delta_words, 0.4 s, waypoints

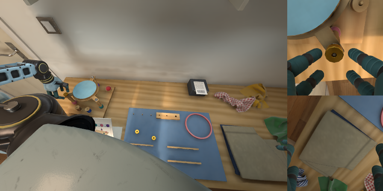R 542 428 6, 0 100 0, -52 0 85, 112, tips 19 -66 131, 19 66 131, -19 66 131, -19 -66 131. L -511 568 378, -9 100 1, -18 0 -98, 36, tips 19 26 131, 19 -26 131, -19 -25 131, -19 25 131. Base. Head 29 57. Camera 711, 0 84 54, 100 0 0

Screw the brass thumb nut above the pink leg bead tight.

R right 0i500500500r500500500 L right 2 near 10 ccw 37t500500500i500500500m500500500r500500500 B500500500 E500499
